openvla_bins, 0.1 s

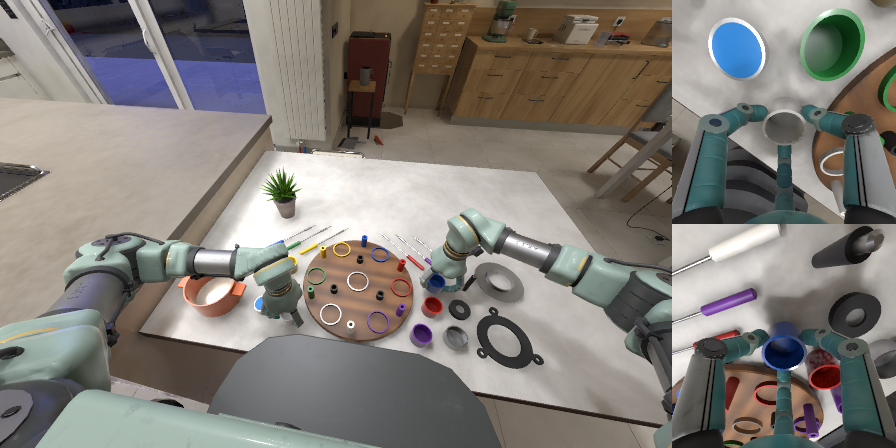R 300 172 699, 0 68 73, -21 71 -67, 44, tips 0 -29 146, 26 15 146, -26 15 146. L -129 242 638, 0 69 73, 31 -69 65, 44, tips 0 31 146, 26 -15 146, -27 -14 146. Base. Camera 667, 0 -68 -73

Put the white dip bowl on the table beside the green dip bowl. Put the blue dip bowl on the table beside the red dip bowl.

128 128 128 128 128 128 83 128 127 128 129 129 128 127 129 128 128 128 128 128 128 128 85 128 129 128 129 127 128 127 127 128 128 128 128
